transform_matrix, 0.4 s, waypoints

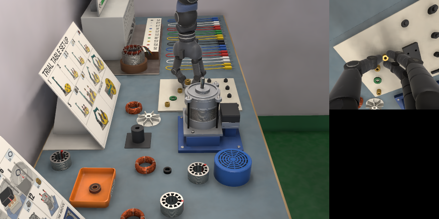R 797 -448 32, -4 0 -100, -99 15 4, 4, tips 0 -15 176, 15 15 178, -15 8 177. Base. Camera 383 782 727, 33 -78 -53, -93 -37 -3
matrix: -0.147 -0.988 -0.040 0.797 -0.989 0.147 0.004 -0.448 0.002 0.041 -0.999 0.032; gripper: 0.004; thumb: 0.000 -0.015 0.176; index: 0.015 0.015 0.178; middle: -0.015 0.008 0.177
base: 0.000 0.000 0.000

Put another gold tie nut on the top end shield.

matrix: -0.034 -0.999 -0.041 0.791 -0.999 0.034 0.000 -0.438 0.001 0.041 -0.999 0.065; gripper: 0.000; thumb: 0.000 -0.012 0.175; index: 0.015 0.009 0.176; middle: -0.015 0.007 0.176
